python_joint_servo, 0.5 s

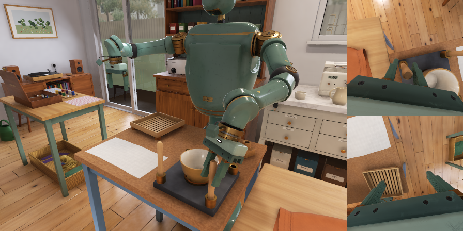R joints 69 69 -59 107 127 -124 79, 422 -383 1089, 0 0 -100, 0 -100 0, 110. L joints 70 29 -62 48 89 -75 11, 672 285 972, 37 -16 -92, -41 -91 0, 36. Torso joints 414. Base. Camera 1102 479 1334, -75 -55 -36, -59 81 -1
right.servo_j([1.200, 1.204, -1.023, 1.876, 2.222, -2.171, 1.378])
right.gripper.move(0.110)
left.servo_j([1.220, 0.500, -1.088, 0.841, 1.559, -1.309, 0.188])
left.gripper.move(0.036)
torso.move(0.414)
base.move(0.000, 0.000, 0.000)

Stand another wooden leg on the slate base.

left.servo_j([1.222, 0.548, -1.087, 0.933, 1.571, -1.351, 0.247])
